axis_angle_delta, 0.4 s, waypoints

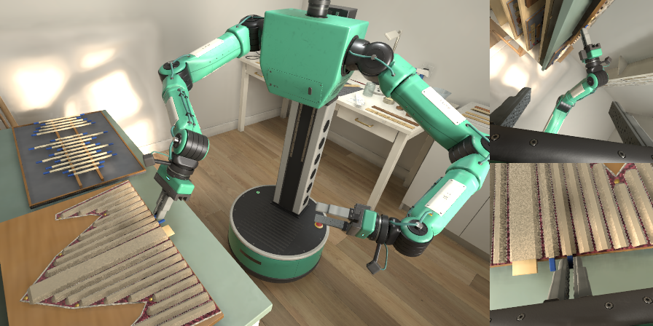R 779 -24 55, 49 -11 -86, -22 -98 0, 7. L 565 337 127, 26 -96 -8, 57 8 82, 110. Base. Camera 1116 455 628, -69 -45 -57, -59 80 8

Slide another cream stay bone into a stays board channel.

right position: 0.1 0.0 -0.1; rotation: -0.59 -0.81 0.00 0.5; gripper: 2.2
left position: 0.0 0.0 0.0
base: 0.0 0.0 0.0
